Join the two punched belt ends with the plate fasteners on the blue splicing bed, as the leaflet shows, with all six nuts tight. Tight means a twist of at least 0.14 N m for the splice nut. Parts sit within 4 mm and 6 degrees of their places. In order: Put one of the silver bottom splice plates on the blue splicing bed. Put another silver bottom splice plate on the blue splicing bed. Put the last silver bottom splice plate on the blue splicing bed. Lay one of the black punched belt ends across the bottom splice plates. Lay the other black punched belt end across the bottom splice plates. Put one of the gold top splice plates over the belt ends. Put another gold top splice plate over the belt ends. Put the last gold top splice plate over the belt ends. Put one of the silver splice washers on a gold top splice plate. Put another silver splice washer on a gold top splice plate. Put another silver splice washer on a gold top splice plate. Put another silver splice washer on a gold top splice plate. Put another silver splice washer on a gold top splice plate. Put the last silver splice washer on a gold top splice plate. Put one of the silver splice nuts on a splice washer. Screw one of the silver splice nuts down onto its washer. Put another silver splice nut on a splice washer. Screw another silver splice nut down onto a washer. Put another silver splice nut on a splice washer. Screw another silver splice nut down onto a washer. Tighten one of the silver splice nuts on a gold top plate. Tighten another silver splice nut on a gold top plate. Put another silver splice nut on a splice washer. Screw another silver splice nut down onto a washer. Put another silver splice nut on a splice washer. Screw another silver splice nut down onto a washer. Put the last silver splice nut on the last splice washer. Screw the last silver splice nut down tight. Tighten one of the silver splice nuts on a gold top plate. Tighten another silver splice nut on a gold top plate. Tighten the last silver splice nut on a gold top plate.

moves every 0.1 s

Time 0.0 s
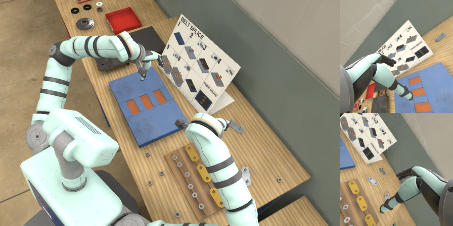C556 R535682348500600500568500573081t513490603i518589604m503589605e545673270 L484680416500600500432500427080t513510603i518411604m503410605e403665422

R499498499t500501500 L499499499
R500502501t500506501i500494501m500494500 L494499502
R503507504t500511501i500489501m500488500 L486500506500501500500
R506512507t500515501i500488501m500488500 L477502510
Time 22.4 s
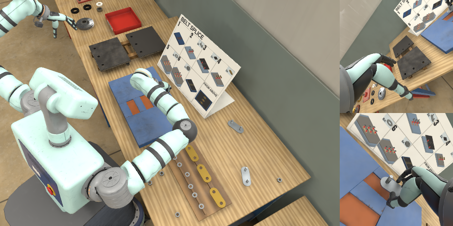C556 R491743436500600500589500546018t513517591i514559591m505538554e514702363 L380697492500600500420500439080t513510603i518411604m503410605e312676429

R503498492 B502507500
R503498492 B502506500
R502498494 B502505500
R502498496 B501503500
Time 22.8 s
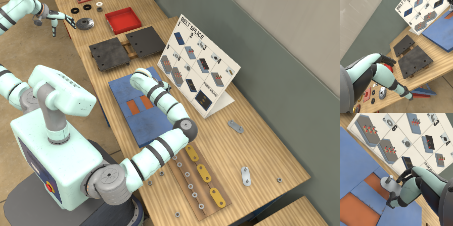C556 R491743436500600500589500546018t513517591i514559591m505538554e514702364 L379696495500600500420500439080t513510603i518411604m503410605e311676432

R501498497 B501502500
hold
hold
hold
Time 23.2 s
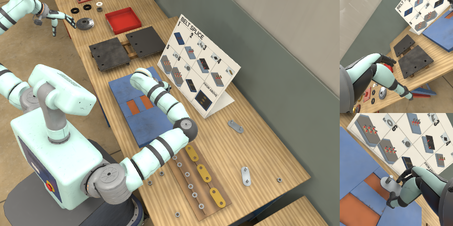C556 R491743436500600500589500546018t513517591i514559591m505538554e514702364 L379697495500600500420500439080t513510603i518411604m503410605e311676432

R498499501
R496501504
R495502507500501500500
R495502508
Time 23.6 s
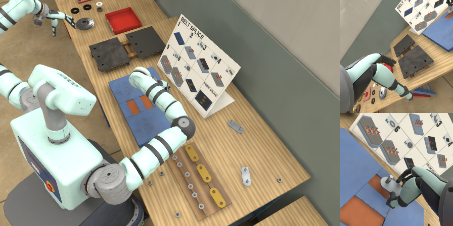C556 R490744439500600499589500545018t513517591i514559591m505538554e512702366 L379697495500600500420500439080t513510603i518411604m503410605e311676432

R495504507
R496506505
R498508502
R498509499
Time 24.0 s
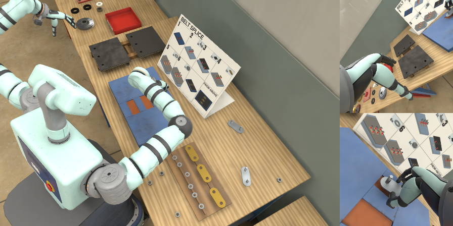C556 R488748442500600499589500545018t513517591i514559591m505538554e510705369 L379697495500600500420500439080t513510603i518411604m503410605e311676432

R499508499
R500507499
R500505499
R500502498
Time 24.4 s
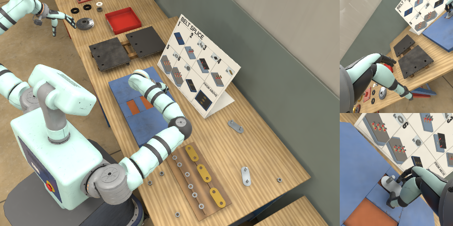C556 R488752442500600499589500545018t513517591i514558591m505538554e510707369 L379697495500600500420500439080t513510603i518411604m503410605e311676432

R500500498
hold
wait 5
R500498499
R500498500
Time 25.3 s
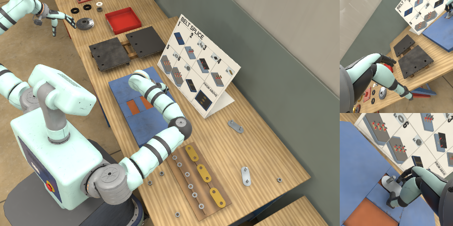C556 R488752442500600499589500545018t513517591i514558591m505538554e510707369 L379696495500600500420500439080t513510603i518411604m503410605e311676432

hold
hold
Rt500502499i500497499
Rt500501500i500499500
Rt500499500i500501500
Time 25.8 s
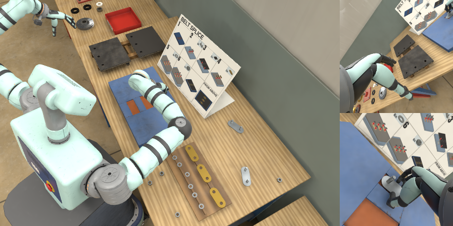C556 R488752442500600500589500545018t513517591i514558591m505538554e509708369 L379696495500600500420500439080t513510603i518411604m503410605e311676432

Rt500498500i500502500
Rt500497500i500503500
R500499498t498494500i499508500m500499503
Rm500499505
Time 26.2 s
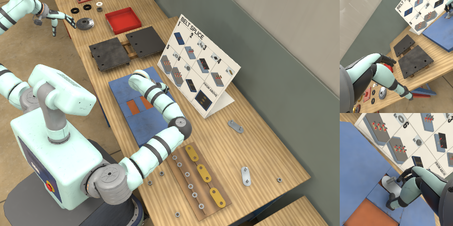C556 R488752442500600500589500545025t512513591i514564591m505537556e510708369 L379697495500600500420500439080t513510603i518411604m503410605e311676432

Rt499497500m500499506
Rt501499500m500500505
Ri500501500
Rm500500502
hold
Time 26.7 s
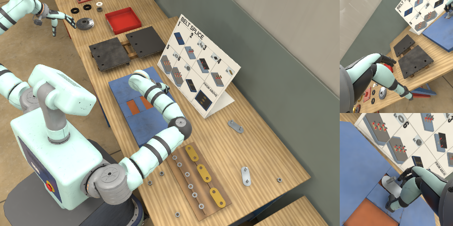C556 R488752442500600500589500545029t513511591i513567591m505536562e510708369 L379697495500600500420500439080t513510603i518411604m503410605e311676432

hold
hold
R500489499
R500479498
R501471496
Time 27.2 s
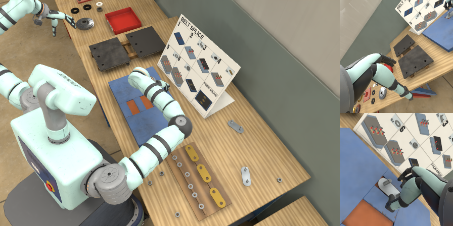C556 R488747442500600500589500545029t513511591i513567591m505536562e510705369 L379697495500600500420500439080t513510603i518411604m503410605e311676432

R504468492
R513477479500499500500
R524489466500497500500e526500469
R528497460500497500500e528507462
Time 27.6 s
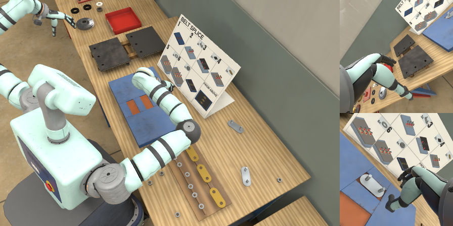C556 R496739432500600500588500547029t513511591i513567591m505536562e517699361 L379697495500600500420500439080t513510603i518411604m503410605e311676432

R529499459500497500500e526506459
R528498459499497500500e523505456
R528499458499497500500
R529498458499497500500
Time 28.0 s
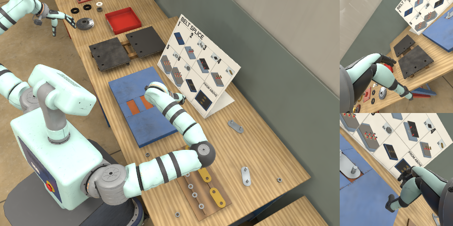C556 R507738416500600501586499551029t513511591i513567591m505536562e527701341 L379696495500600500420500439080t513510603i518411604m503410605e311676432

R530499458499496501500
R532500460499496500500
R536501464499497500500
R540502474499496500500
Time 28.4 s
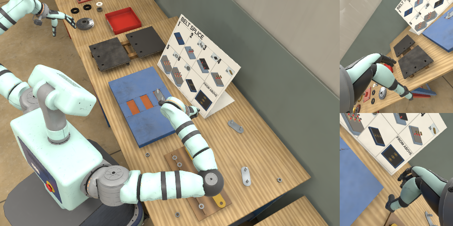C556 R523739398500600500582500557029t513511591i513567591m505536562e532703317 L379696495500600500420500439080t513510603i518411604m503410605e311676432

R544502484500495500500
R547501494500495500500e499511481
R547501502500496500500
R547503506500496499500
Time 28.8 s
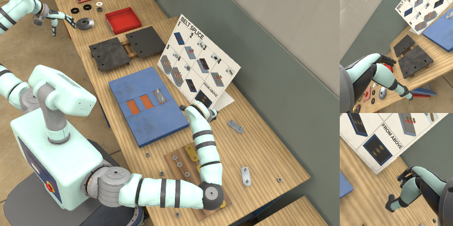C556 R544740397499600499578501563029t513511591i513567591m505536562e532706308 L379696495500600500420500439080t513510603i518411604m503410605e311676432

R547504507500495499500
R547504507501495499500
R547503507501495499500
R546503508501496499500
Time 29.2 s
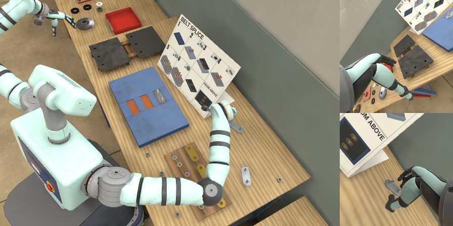C556 R566742400499600499573501568029t513511591i513567591m505536562e532710312 L379696495500600500420500439080t513510603i518411604m503410605e311676432

R541506509501496499500
R528513506500497499500
R514519503
R505518501
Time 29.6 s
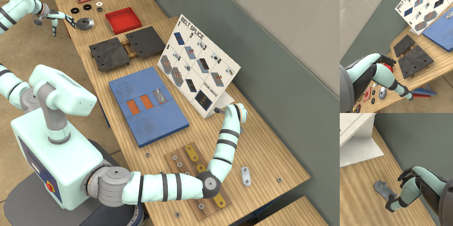C556 R577749403499600499571501571029t513511591i513567591m505536562e531714319 L379696495500600500420500439080t513510603i518411604m503410605e311676432

R501513500501500499500
R499507500
hold
hold
hold
